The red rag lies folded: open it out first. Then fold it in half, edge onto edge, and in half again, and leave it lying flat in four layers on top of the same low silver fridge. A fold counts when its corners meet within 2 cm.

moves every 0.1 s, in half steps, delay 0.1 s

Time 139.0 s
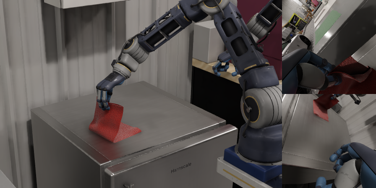C522 R578649660500600500400500498026t514513590i513565591m505536563r492534555e639546617 L469660614483597485571522567000t515470606i522459605m504457606r489462602e561573620

L527526520478500524500
L526530523478500524500e544566570
L527534525478500524500e543570564
L529534524480500523500
L529534524482500519500
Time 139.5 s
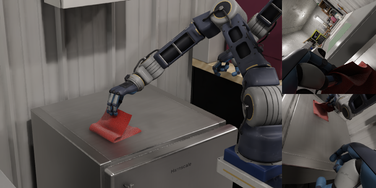C522 R578649660500600500400500498026t514513590i513565591m505536563r492534555e639546617 L475668620463586466563550559000t515470606i522459605m503457606r489462602e574591638

L529536524490500511500
L525532521494500505500
L517520512
hold
hold
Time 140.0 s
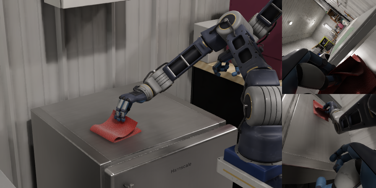C522 R578649660500600500400500498026t514513590i513565591m505536563r492534555e639546617 L480675624458582461560557556000t515470606i522459605m503457606r489462602e579600643

hold
L507504506501498502500
L514510511499498503500
L517512514495500504500
L517512512494500505500e505516506
L510508507
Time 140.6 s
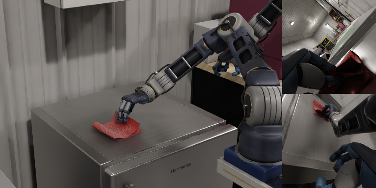C522 R578649660500600500400500498026t514513590i513565591m505536563r492534555e639546617 L483677627456580459558560555000t515470606i522459605m503457606r489462602e581603645

hold
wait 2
Lt500482493i495508497m500505497r500497501
Lt499494497i496497500m500496499r500493500
Lt498506499i497488500m500488499r499486501
Lt499509499i498486500m500486500r500486500
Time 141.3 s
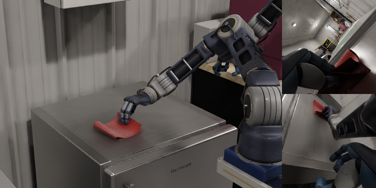C522 R578649660500600500400500498026t514513590i513565591m505536563r492534555e639546617 L483678627456579458557561555002t513470605i519456606m503454606r489457602e580603645

Lt499511500i499486500m500489500r501491500
Lt500506500i499493500m500495500r501493500
Lt500502500m500499500
Lr500497500
hold
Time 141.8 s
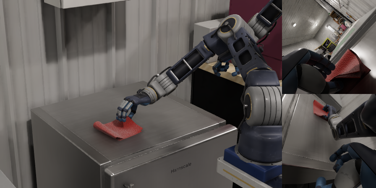C522 R578649660500600500400500498026t514513590i513565591m505536563r492534555e639546617 L483678627456579458558561555025t513480604i517442605m503442606r490442602e580603645

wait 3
L505498502
L509498505499500503500e499496498
L512496508
L514496511
L517494514502500499500
